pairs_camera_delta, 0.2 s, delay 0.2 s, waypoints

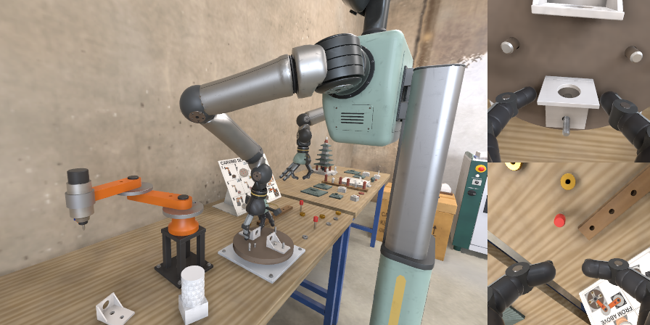R 304 90 1241, -3 98 19, -98 0 -20, 22, tips 0 -21 129, 23 101 130, 0 19 131, -23 102 129. L 38 264 882, -11 96 26, -64 14 -76, 62, tips 0 40 144, 23 -96 134, 0 -39 146, -23 -92 138. Base. Camera 496, 4 -98 -19

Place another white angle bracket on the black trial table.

R: position x=+0 y=+0 z=+0 grip=+1 thumb thumb_x=+0 thumb_y=+0 thumb_z=+0 index index_x=+0 index_y=+2 index_z=-1 middle middle_x=+0 middle_y=+1 middle_z=+0 ring ring_x=+0 ring_y=-1 ring_z=+0 | L: position x=-2 y=-37 z=-12 rotation rx=-0.2 ry=+0.0 rz=-0.1 grip=+1 thumb thumb_x=+0 thumb_y=+0 thumb_z=+0 index index_x=+0 index_y=-7 index_z=-6 middle middle_x=+0 middle_y=+0 middle_z=+0 ring ring_x=+0 ring_y=-5 ring_z=-5 | base forward=+0 left=+0 turn_left=+0.0
